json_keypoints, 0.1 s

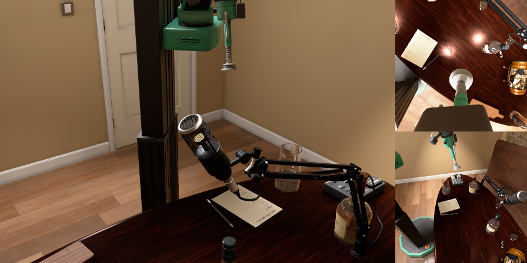R 224 -466 543, 11 -23 -97, -1 -97 23, 40. Camera 292 -1478 846, -13 89 -43, 99 15 1
{"arm": {"points": [211.1, -439.0, 659.3, 224.1, -436.9, 536.3, 223.4, -495.4, 549.9]}}

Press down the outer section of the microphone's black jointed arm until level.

{"arm": {"points": [240.5, -474.6, 647.2, 257.3, -481.4, 524.8, 256.1, -538.7, 542.5]}}
